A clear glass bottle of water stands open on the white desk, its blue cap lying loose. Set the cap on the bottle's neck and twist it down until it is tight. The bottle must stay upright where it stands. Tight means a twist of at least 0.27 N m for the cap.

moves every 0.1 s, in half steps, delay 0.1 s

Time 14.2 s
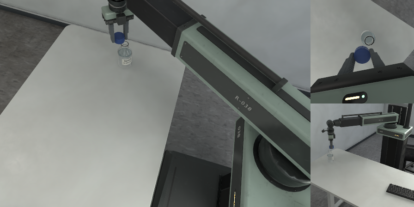C560 R481664426500600500591500541046e497597407

R522500535500506500500
R517500525500504500500
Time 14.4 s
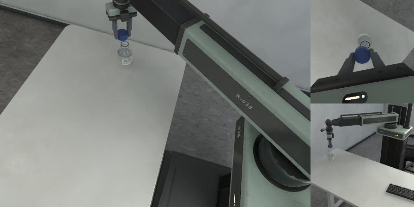C560 R483664430500600500592500539046e499597411

hold
R502500504
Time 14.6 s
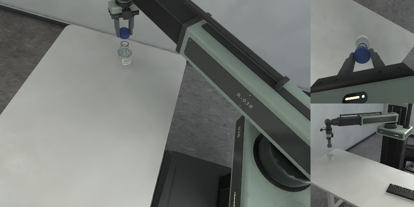C560 R484664431500600499592500538046e500597413

hold
hold
R500504500
